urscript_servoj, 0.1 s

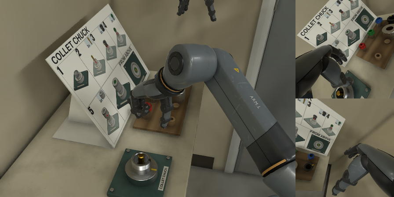R joints 89 50 -57 88 -113 87 -126, 606 -34 250, 0 0 -100, 100 0 0, 96, tips 17 -13 122, 29 106 124, 6 107 125, -18 107 121. L joints 1 69 10 126 63 -78 25, 516 375 128, 0 1 -100, -99 10 1, 54, tips 16 -12 124, 27 -82 125, 6 -82 124, -13 -40 66. Torso joints 568. Camera 212 841 588, 46 -67 -59, -83 -56 -1
servoj([1.5549, 0.8804, -0.9905, 1.5308, -1.9641, 1.5222, -2.2026]) # right
rq_move(0) # right
set_thumb([0.017, -0.013, 0.122]) # right
set_index([0.029, 0.106, 0.124]) # right
set_middle([0.006, 0.107, 0.125]) # right
set_ring([-0.018, 0.107, 0.121]) # right
servoj([0.0102, 1.2050, 0.1801, 2.2001, 1.0910, -1.3538, 0.4397]) # left
rq_move(112) # left
set_thumb([0.016, -0.012, 0.124]) # left
set_index([0.027, -0.082, 0.125]) # left
set_middle([0.006, -0.082, 0.124]) # left
set_ring([-0.013, -0.040, 0.066]) # left
set_torso([0.568])

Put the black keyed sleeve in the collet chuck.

servoj([0.1067, 1.2078, 0.0639, 2.2152, 1.0721, -1.3437, 0.4847]) # left
rq_move(111) # left
set_thumb([0.016, -0.011, 0.124]) # left
set_index([0.026, -0.082, 0.125]) # left
